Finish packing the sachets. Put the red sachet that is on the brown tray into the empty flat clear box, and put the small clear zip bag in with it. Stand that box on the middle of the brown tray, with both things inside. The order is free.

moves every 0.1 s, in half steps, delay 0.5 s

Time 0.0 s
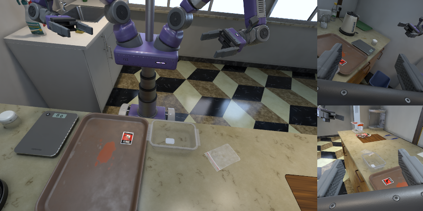C546 R428560404586507450452479415094e403497472 L551559392407507464463479590094e581501459

hold
R507508492503504501500 L502508492503496498500
R516522479509510504500 L508520477509488495500
R525536463516518505500 L511534464511480491500
R532546452522524506500 L516544452515476489500
R538552449523526508500 L518550446518472487500
R539554448523528508500 L519550445520470486500
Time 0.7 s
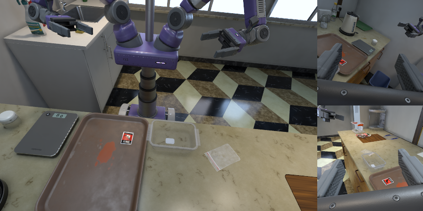C546 R428560404586507450452479415094e403497472 L551560392407508463463478590094e581501459

R538554449523528508500 L519550448520470486500
R536554450523528508481 L519550448518470487500
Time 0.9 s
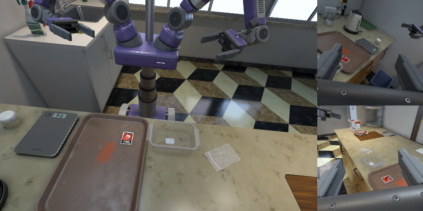C546 R430563401584511446448482416094e403497472 L552562389410511459457476587094e581502459

R535556448526528508500 L520552447518470487500
R536556450526528508500 L520552447520470486488
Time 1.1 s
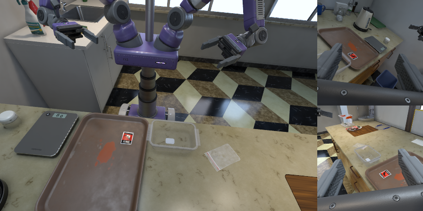C546 R434569396578517440441488420094e404497470 L554567383414518451448473581094e581502458

R537554451523528508500 L521550449520470486500
R537554451523528508500 L520548450518472487500
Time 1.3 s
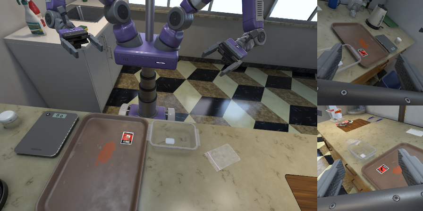C546 R438574390571524434433493426094e405497468 L556573378421525444438470573094e581503457

R537554451524528509500 L520550450517472486500
R537554451526528508500 L521550449519470485500
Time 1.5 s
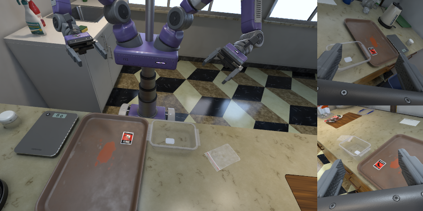C546 R442580384564532430426497432094e405497465 L558578372429533437429469563094e581503455

R535554452525526507500 L521548451518470487500
R534552455523526508500e578506435 L520546454518472487500
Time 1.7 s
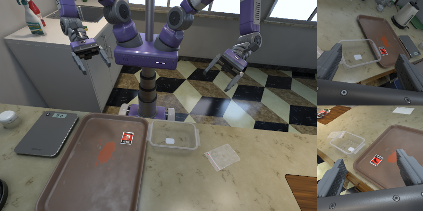C546 R446586379555540427420501440081e406498461 L560584366438541433421468553094e581504453

R532548459520524507500e612498441 L518542460516474488500
R529540463517522506500e633496454 L518538462515478489500
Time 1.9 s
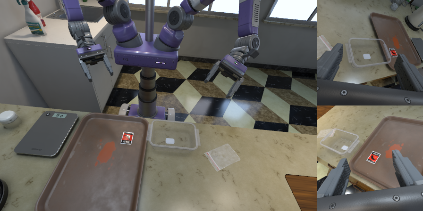C546 R450592373547548426414504449075e408500455 L562589361447548430415469542084e581505450

R524534466516520507500e635502467 L518536467513480490500
R526536465518522508500e636512471 L519536464513478490500
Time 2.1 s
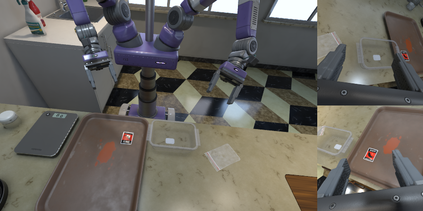C546 R454598368538556426410506458075e412501448 L565595355458556428409471530082e580506447

R531544457520524507500e636528473 L517542458516474488500
R533550453521528509500e626544474 L520548454518472487500
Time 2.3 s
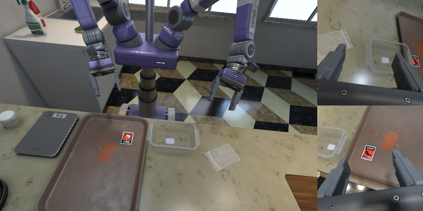C546 R457603365532561428407507465075e419502441 L566599351466560428406473522082e580508444

R532554454522528510500e603554474 L523550455520470486500
R531556457521526509500 L521546456517470486500e444530433
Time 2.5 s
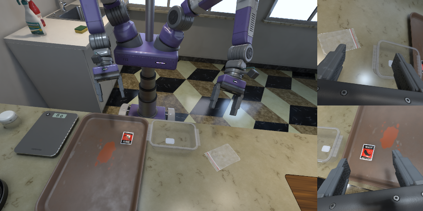C546 R461608360524568431404507474075e433502436 L568604346476567429403476510082e579510440

R528560461519524505500 L522546458517470486500e446538437
R525566463514518504500 L520548459518472487500e457550441
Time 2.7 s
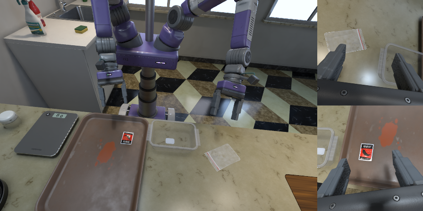C546 R464613356516574434402506483075e447503432 L570608342485571431402479500082e579513436

R518568462506508503500 L518556460516476488500e469564446
R513562467e504562466 L517562461511482491500
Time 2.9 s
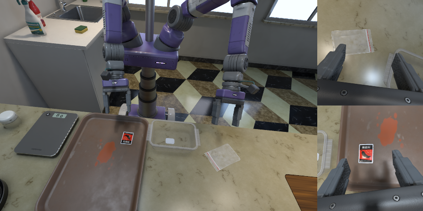C546 R467619351508579440400504493075e460508429 L573614337495576435402484489082e575515430

R508550477 L515566462
R504532486 L512560468
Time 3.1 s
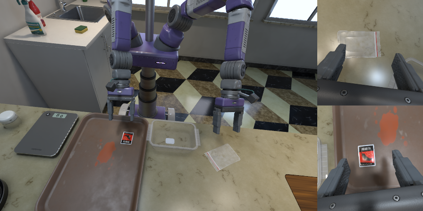C546 R471625347500584446400502503075e468514426 L575619333506580441403490477082e569519423

L509552476
L507532484
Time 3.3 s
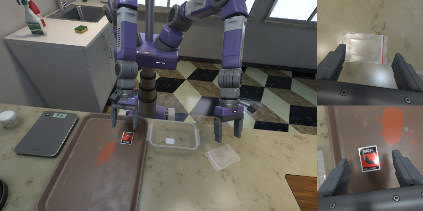C546 R473632343496586450400500508075e472522422 L577624328515584448406496467082e565524417

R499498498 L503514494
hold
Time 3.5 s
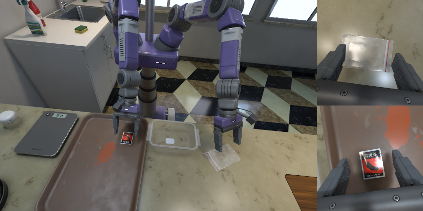C546 R474637340495587450400500509075e473529418 L578630325519585451407499462082e563532411

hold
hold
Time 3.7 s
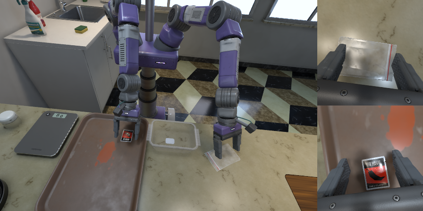C546 R474642338496587450400500509075e473533416 L579638321520585452408500461082e563540408

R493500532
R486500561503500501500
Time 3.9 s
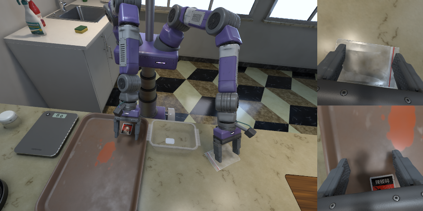C546 R475642338496586450400500508075e473533416 L580641319520585452408500461082e563545407

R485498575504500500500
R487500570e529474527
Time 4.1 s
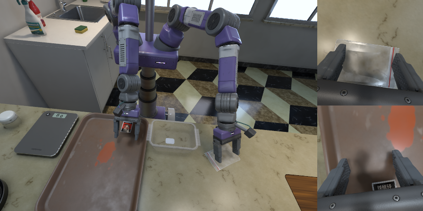C546 R474641338496586450400500508075e473533416 L580641319520585451408500461082e563545407

R491500542502500499500e523488519
R496502514e508498507
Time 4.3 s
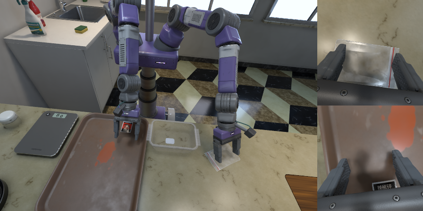C546 R474642338496586450400500508075e473533416 L580641319520585451408500461082e563545407

hold
hold
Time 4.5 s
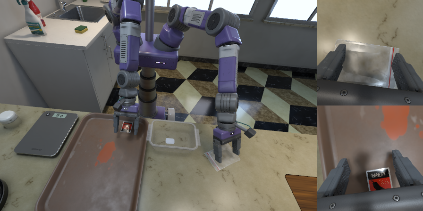C546 R473642344496587450400500508075e475530418 L580641319520585451408500461082e563545407

hold
hold
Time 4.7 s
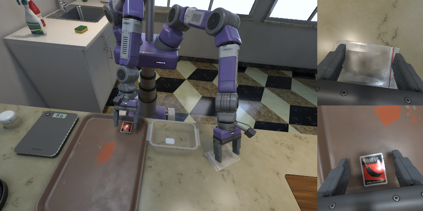C546 R471641353496587451400500508075e478527421 L580641319520585451408500461082e563545407

R501502502 L501502502
R501508502 L499506503
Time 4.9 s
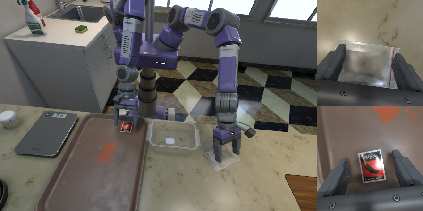C546 R471641354496587452400500508075e480527422 L580641319520585451408500461082e563545407

R500510500 L500510504500498500500
R502510499 L498512505
R502510499 L498510505
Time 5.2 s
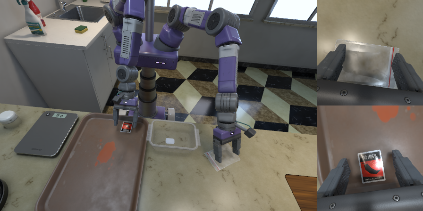C546 R471641354496588452400500508075e479527422 L580641319520585451408500461082e563545407

R502512499 L500510504500498500500
R500512500 L502510503
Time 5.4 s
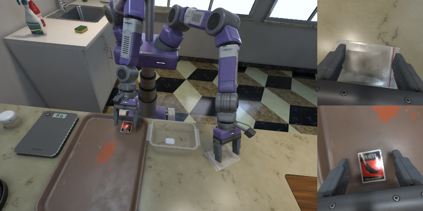C546 R471642354496588452400500508075e480527422 L580641320520585451408500461082e563545407

R500510500 L499510503
R500510500 L498510501
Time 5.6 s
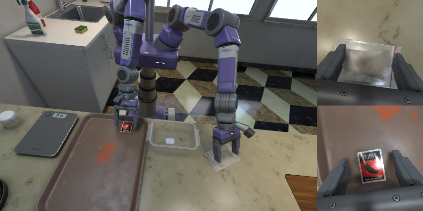C546 R471643354496588452400500508075e480528422 L580642320521585452408500461082e563546407

R500512500 L500512500
R500512500 L502512499
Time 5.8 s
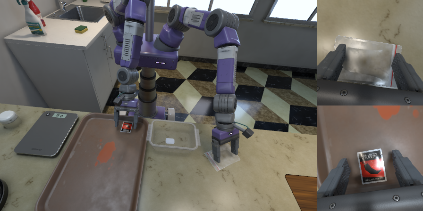C546 R471644354496588452400500508075e481529422 L580643321521585451408500461082e562546407

R500500500 L500498500
hold
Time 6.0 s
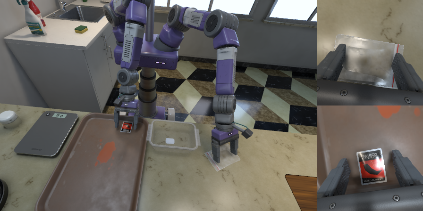C546 R471646354496588452400500508075e481530421 L580644321521585452408500460082e562546406

hold
hold
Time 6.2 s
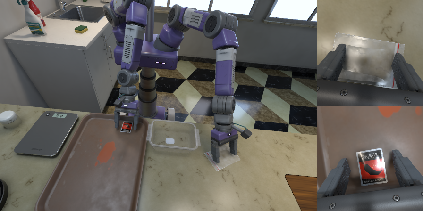C546 R471647354496588452400500508075e482531421 L579645321521585452408500460082e561547406

hold
hold
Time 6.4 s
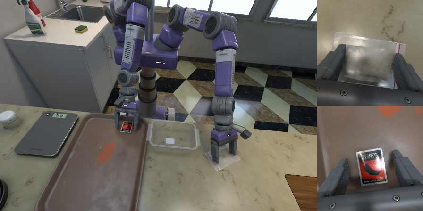C546 R472647354496587451400500508075e482532421 L580646321521585452408500460082e561548406

L502510499
R500500500500500500460 L502516499500500500460
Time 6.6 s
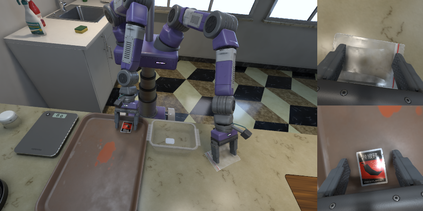C546 R472647354496588452400500508075e482531421 L579646321521585452408500460082e561547406

R500500500500500500460 L500514500500500500460
R500502500500500500460 L499512503501500502490
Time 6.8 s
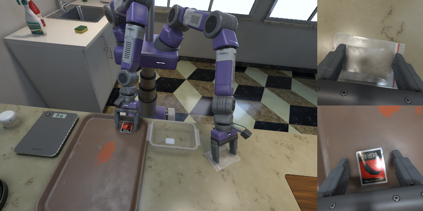C546 R472647354496588452400500508075e482531421 L580645321521585452408500460082e561547406

R501502497501500502463 L499512503501500502490
L499512503503500501490
